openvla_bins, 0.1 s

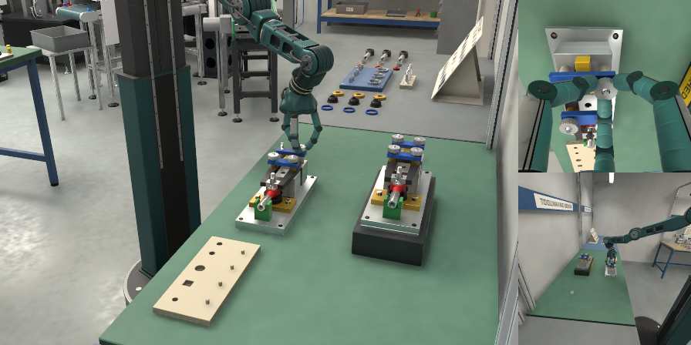R 109 -72 1475, 7 93 36, 65 23 -72, 20, tips 0 -17 151, 17 10 152, -17 10 152. Base. Camera 699, -2 -90 -43

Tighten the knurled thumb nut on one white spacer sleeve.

128 128 129 132 164 144 10 128 128 128 128 128 128 128 128 128 128 128 128
